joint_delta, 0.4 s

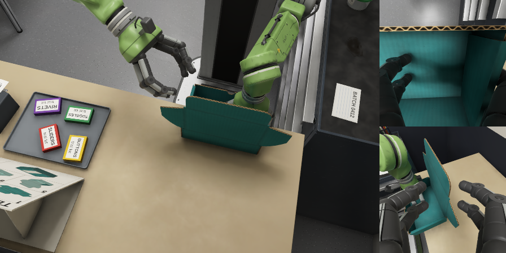R joints 8 -12 93 35 95 -117 69, 571 -56 271, 27 79 -55, 94 -35 -5, 50, tips 18 -33 147, 18 33 147, -18 33 147, -18 -33 146. L joints -12 -17 74 45 42 -127 -34, 490 124 20, 1 5 -100, 0 100 5, 97, tips 18 57 146, 18 -56 146, -18 -61 147, -18 61 146. Torso joints 703. Base. Camera 965 71 841, -45 -11 -88, -27 96 2

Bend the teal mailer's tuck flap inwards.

R498492502507487530518500t500500500i500500500m500500500r500499500 L492505489495485504502499t500500500i500500501m500499500r500498501 B500500500
